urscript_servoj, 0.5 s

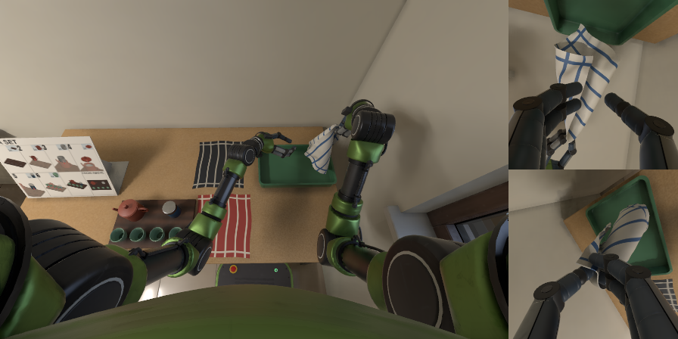R joints 9 10 131 -5 -77 -166, 580 -297 1110, 42 1 -91, -85 35 -39, 0, tips 0 -3 146, 12 3 147, -12 4 147. L joints -23 8 92 26 -32 -129, 590 -135 981, 17 -91 -37, 98 21 -5, 27, tips 0 23 146, 12 -22 147, -12 -22 147. Torso joints 667. Base. Camera 99 1 1655, 48 1 -88, 2 -100 0
servoj([0.1545, 0.1675, 2.2845, -0.0823, -1.3392, -2.9049]) # right
rq_move(255) # right
set_thumb([0.000, -0.003, 0.146]) # right
set_index([0.012, 0.003, 0.147]) # right
set_middle([-0.012, 0.004, 0.147]) # right
servoj([-0.3943, 0.1393, 1.6136, 0.4534, -0.5556, -2.2564]) # left
rq_move(200) # left
set_thumb([0.000, 0.023, 0.146]) # left
set_index([0.012, -0.022, 0.147]) # left
set_middle([-0.012, -0.022, 0.147]) # left
set_torso([0.667])
set_base([0.000, 0.000, 0.0000])

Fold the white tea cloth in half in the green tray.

servoj([0.1473, 0.1822, 2.2899, -0.0881, -1.3603, -2.9027]) # right
set_thumb([0.000, 0.028, 0.124]) # right
set_index([0.012, -0.021, 0.132]) # right
set_middle([-0.012, -0.020, 0.133]) # right
servoj([-0.3971, 0.2089, 1.4298, 0.9678, -0.4427, -2.9292]) # left
rq_move(195) # left
set_thumb([0.000, 0.024, 0.146]) # left
set_index([0.012, -0.023, 0.147]) # left
set_base([0.000, 0.000, -0.0002])
